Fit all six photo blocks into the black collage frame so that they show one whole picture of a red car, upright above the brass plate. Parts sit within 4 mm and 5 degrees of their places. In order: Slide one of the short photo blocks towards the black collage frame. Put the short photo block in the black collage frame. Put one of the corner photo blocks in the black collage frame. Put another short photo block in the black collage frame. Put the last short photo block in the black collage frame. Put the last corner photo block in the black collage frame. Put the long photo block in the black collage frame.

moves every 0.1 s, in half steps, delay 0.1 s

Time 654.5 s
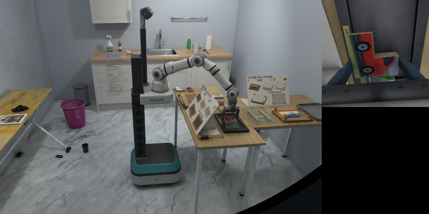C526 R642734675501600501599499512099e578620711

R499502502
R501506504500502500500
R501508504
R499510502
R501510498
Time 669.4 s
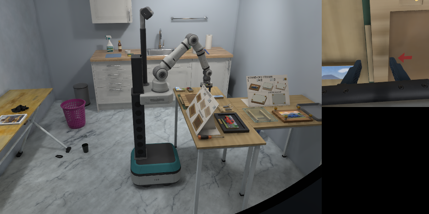C526 R611733801500600498402499480061e568593783

R448500620500496500500
R444500623
R443496627502496501500
R441496626502496501500
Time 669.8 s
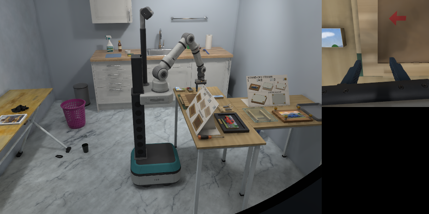C526 R600733826500600498403499477061e561594798

R439498621
R438500616502496501500
R442500611
R451510591
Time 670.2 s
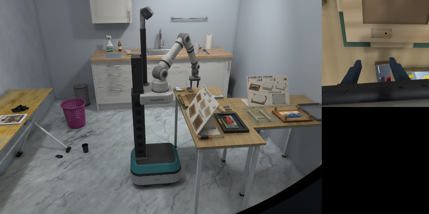C526 R588733850500600498403499474061e552596812

R465522566499498502500
R482526536
R493522515
hold
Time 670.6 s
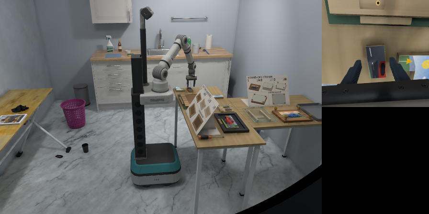C526 R582737862499600498404498473061e548601821

hold
hold
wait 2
R499508502
R499518502
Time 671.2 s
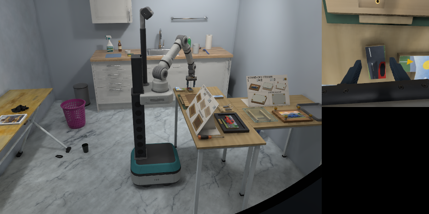C526 R581737862499600498404498473061e548602821

R499528502
R499530502
R498528499
R500522500
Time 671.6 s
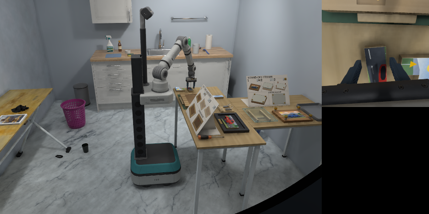C526 R581742862499600498404498473061e550606823

R500514500
R500508500
hold
hold
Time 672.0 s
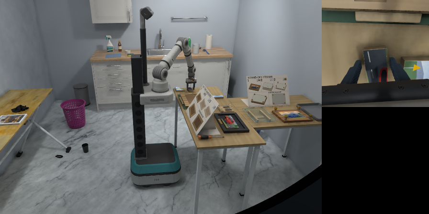C526 R581746862499600498404498473061e551608824

R500500500500502500460
R500500500500502500460
R498500499500500500460
R498500499500500500460
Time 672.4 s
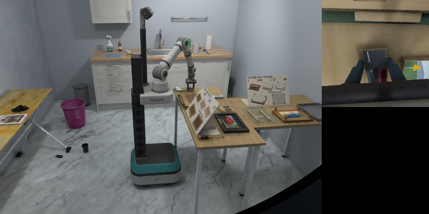C526 R581746862499600498403499474049e551608825

R500500500500500500490
R500500500500500500490
R500500500500500500490
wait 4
R500490500
R500474500
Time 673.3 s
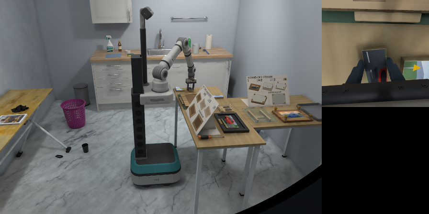C526 R581746862499600498403498474048e551608825

R500446500
R504426495501498498500
R515426486500492500500
R529444470500482500500
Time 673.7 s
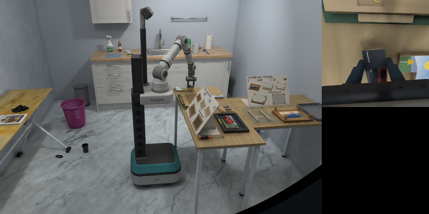C526 R581737862499600498404499474048e548602821

R550470445500464500500
R568486423500448500500
R579496408500438500500
R583500401500434500500
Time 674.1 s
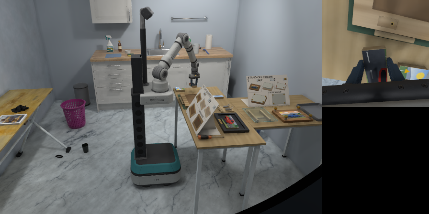C526 R591729852500600499412499452048e551596812

R581500394500432500500
R579498389498432499500
R575496384498434499500
R573496381498434499500
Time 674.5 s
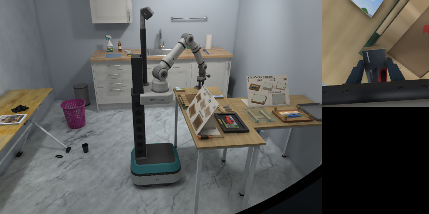C526 R608729832500600499443499418048e561596800

R569494380500432500500
R563494380500432500500
R551498378498432499500
R543502377499432497500
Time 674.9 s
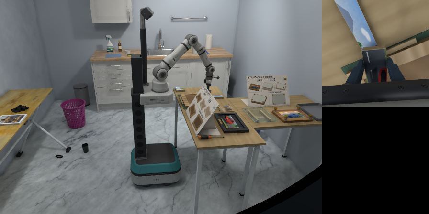C526 R623728808500600499486499401048e568595786

R537504377498432499500
R535502375500434500500
R533502376500434500500
R529500375500434500500
